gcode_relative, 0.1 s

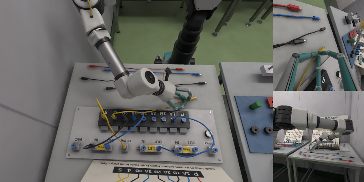R 509 -149 15, -3 72 -69, 81 43 40, 7, tips 0 -8 200, 9 5 199, -9 5 199. Base. Camera 762 -381 654, -43 0 -90, 3 100 -1

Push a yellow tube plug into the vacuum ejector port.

G91 G1 X-0.1 Y0.0 Z-1.0 A0.0 B0.0 C0.0 S0.0
M100 (thumb) 0.0 2.4 0.4
M100 (index) -2.1 -1.7 0.0
M100 (middle) 2.0 -1.6 0.1
